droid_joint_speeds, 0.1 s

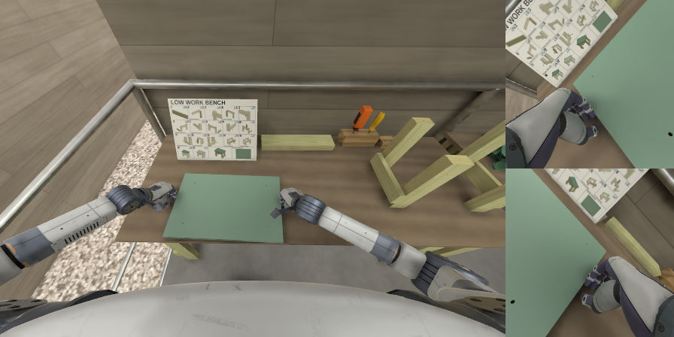R joints 17 41 -55 116 8 -65 53, 442 -137 20, 1 0 -100, 98 20 1, 14, tips 15 32 124, 21 61 125, 4 62 125, -13 63 122, -27 65 109. L joints 10 67 -42 104 43 -33 23, 468 353 20, 1 1 -100, -95 30 0, 14, tips 15 -32 124, 21 -60 125, 4 -62 125, -12 -62 122, -28 -65 109. Torso joints 742. Base. Head 0 52. Camera 125 0 687, 62 0 -79, 0 -100 0

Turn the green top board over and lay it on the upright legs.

[-0.32, 0.48, 0.11, 0.28, 0.00, 0.29, 0.11, 0.84, 0.000, 0.000, 0.000, 0.010, 0.008, 0.009, 0.000, 0.000, 0.000, 0.000, 0.000, 0.000, 0.000, 0.000, 0.000, -0.43, -0.07, 0.19, 0.48, -0.72, -0.25, 0.64, 0.84, 0.000, 0.000, 0.000, 0.004, -0.009, 0.009, 0.000, 0.000, 0.000, 0.000, 0.000, 0.000, 0.000, 0.000, 0.000, 0.000, 0.000, 0.000, 0.00, 0.00, 0.00]
